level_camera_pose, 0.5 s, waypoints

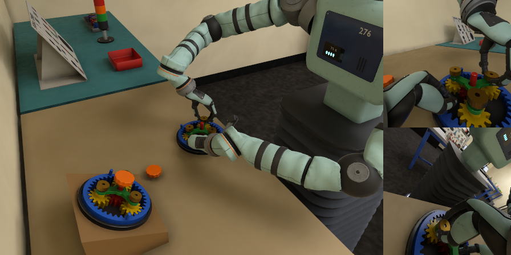R 37 568 820, 0 100 0, 98 0 -21, 19, tips 13 27 104, 18 59 104, 4 58 104. L 24 607 732, 9 73 68, 99 1 -14, 0, tips 17 -35 103, 15 -42 103, 5 -36 56. Base. Camera 620, 0 60 80, 100 0 0
R509642455500600500598500479019t500500500i500500500m500500500 L506652433509573568599501486000t500500500i500500500m500500500 B500500500

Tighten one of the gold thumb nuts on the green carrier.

R509642455501600500566500425000t503526489i500483495m500490497 L506654433510573568599500486000t497497499m500499499
